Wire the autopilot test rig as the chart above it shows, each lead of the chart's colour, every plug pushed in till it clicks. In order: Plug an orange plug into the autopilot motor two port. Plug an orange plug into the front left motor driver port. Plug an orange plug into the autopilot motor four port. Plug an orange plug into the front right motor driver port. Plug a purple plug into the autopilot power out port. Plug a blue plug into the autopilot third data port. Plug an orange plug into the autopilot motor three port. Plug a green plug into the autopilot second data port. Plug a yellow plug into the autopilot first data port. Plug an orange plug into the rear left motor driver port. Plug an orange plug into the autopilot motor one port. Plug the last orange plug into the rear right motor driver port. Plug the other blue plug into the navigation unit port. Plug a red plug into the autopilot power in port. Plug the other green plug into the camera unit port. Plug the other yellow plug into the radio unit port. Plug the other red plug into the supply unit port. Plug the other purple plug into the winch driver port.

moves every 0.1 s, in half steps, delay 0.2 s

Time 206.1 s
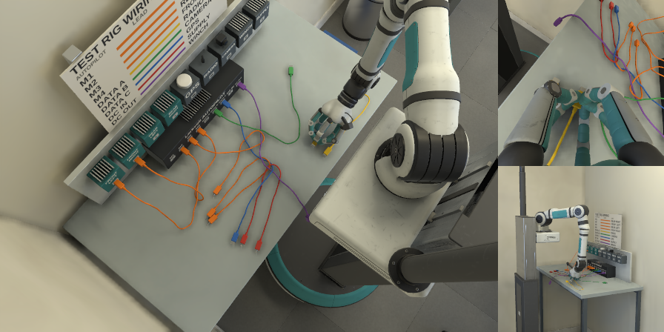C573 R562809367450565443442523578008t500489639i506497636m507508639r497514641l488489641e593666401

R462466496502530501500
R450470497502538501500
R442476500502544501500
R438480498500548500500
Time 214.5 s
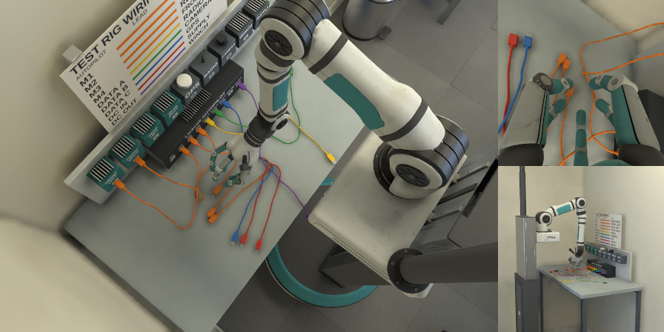C573 R487797331447566447448524582052t500466647i532490647m520527647r480527647l468489647e524654362

R497512487499492502500
hold
hold
hold
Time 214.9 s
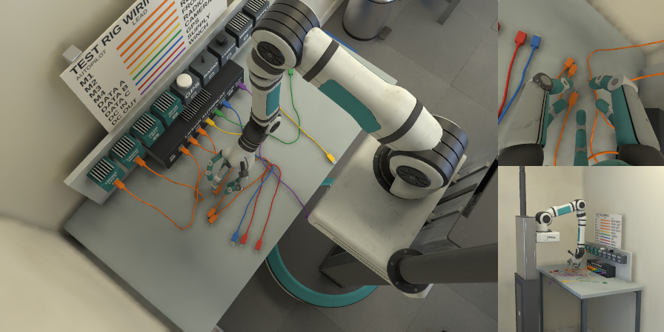C573 R485800328450565443442523578052t500466647i532490647m520527647r480527647l468489647e521657361

R496508498500496500500
R489516495500490500500
R486524493500486500500
R485528495500486500500
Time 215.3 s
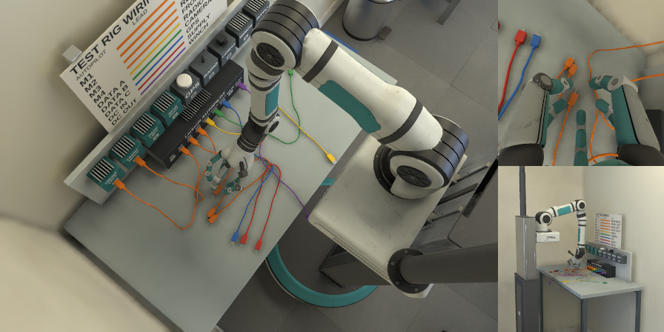C573 R484802327452565442440524576052t500466647i532490647m520527647r480527647l468489647e520659360

R489530495500488500500
R493528496502492501500
R498522499
R503514499t500502500i498500500m498498500r501498500l502501500
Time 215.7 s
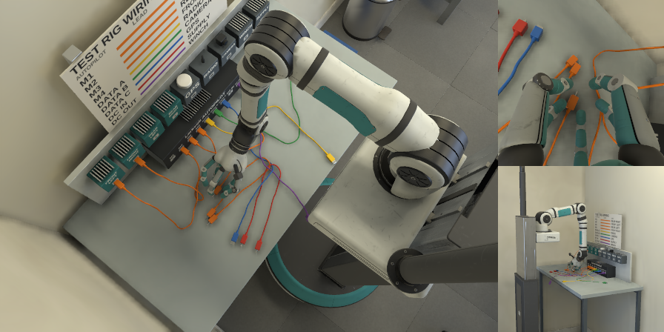C573 R481809326457565438433523571052t500466647i532490647m520527647r480527647l468489647e517666359

R502508501500500500500t500506500i495502500m496495500r503496500l505502500
R502506501t500509500i492503500m494493500r505493500l508504500
R503506499t500511500i489503500m493491500r506491500l509505500
R501506498t500504500i494502500m498498499r503495500l504504500
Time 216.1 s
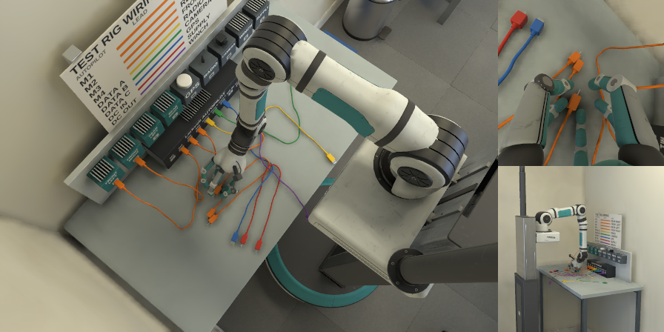C573 R481811326458566438433524570042t500471647i529491647m517524647r483524647l473489647e517668359

R501506498t500508497i489503496m493490495r506491496l509505496
R502504501t500516491i478507487m486480487r513481487l521509488
Rt500524486i469510478m480472478r518473478l530513479
R503500499t500520487i474509480m483477480r516473478l527514479
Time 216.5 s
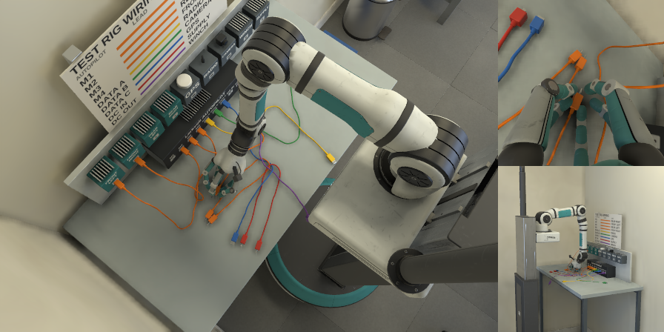C573 R481812326458566438433524570020t500482644i516495643m509513643r491518645l484491644e517670359

R503500499t500513492i483506488m488484486r511477483l521515483
Rt500510494i487505491m490485488r509479485l519516485
Rt500508495i488504492m491486489r508481487l518515486
R502494501t500504498i495502497m495492495r504486492l511512492
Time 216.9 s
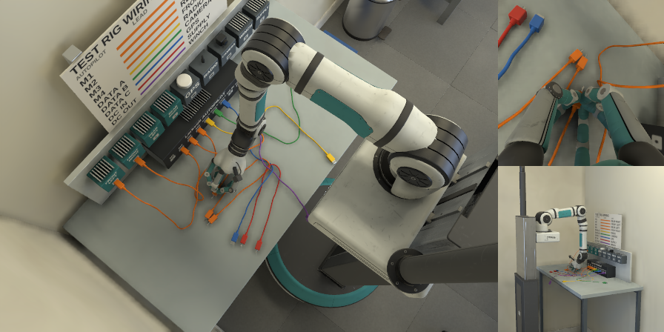C573 R481813325458566438433523570007t500490641i507498639m505508640r496514642l489489642e517670359

R502488501t500498501i503499501m499498499r499493497l503509497
R504480500t500491504i511497505m503505504r493500502l494506502
R506474501i512497505m504506504r493500501l493506502
R513468500498504499500i509498504r494499501
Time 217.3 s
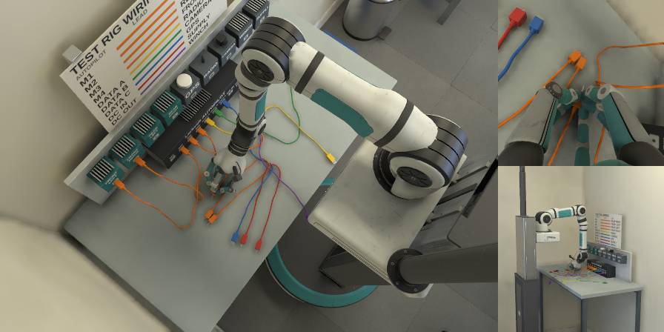C573 R481811326457566438433523570011t500486643i510496641m506509641r494516644l486489643e517668359

R529460501493514496500t500505497i495502497m496495496r504489494l508508495
R546452498489522495500t500515491i480507487m488483486r513478485l522511485
R556444490487530494500t500521486i472509479m484477479r517472477l530513477
R555438479484538492500t500515490i479507484m488483484r513474480l525514480
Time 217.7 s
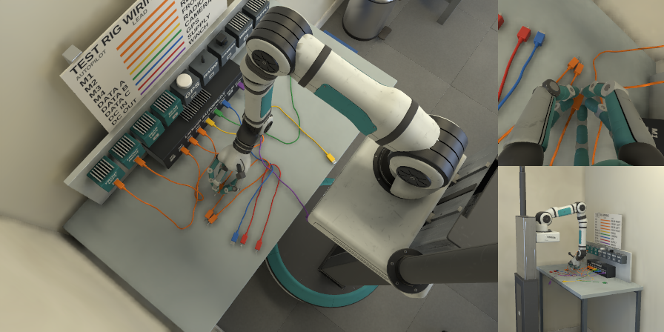C573 R486802326453564439441528575011t500487642i512496641m505508641r494516643l486491643e520660361

R536422460485544490500t500506496i489505492m495493494r507480487l516512487
R513410448490546488500t500500501i497502498m502501503r500487494l508509494
R488416456496546489500t500494503i505499503m506508507r494494499l500505499
R470428476504546493500t500490505i511497506m510513510r490499503l494503503
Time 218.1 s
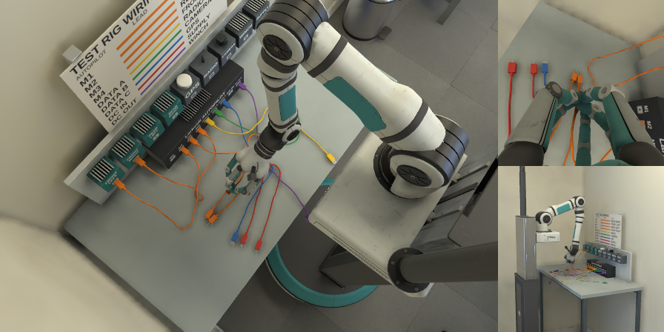C573 R494786318440563451470539587003t500490640i509497639m499502635r499516642l488492642e523645354

R453444508509548496500i509497505l495503502
R444460537511550496500t500498501i501500500m503505504r497493498l502505498
R436472553511550501500t500512494i484505490m492488491r508481488l518509488
R433478558512552504500t500521486i472509479m484477479r516472477l530512477
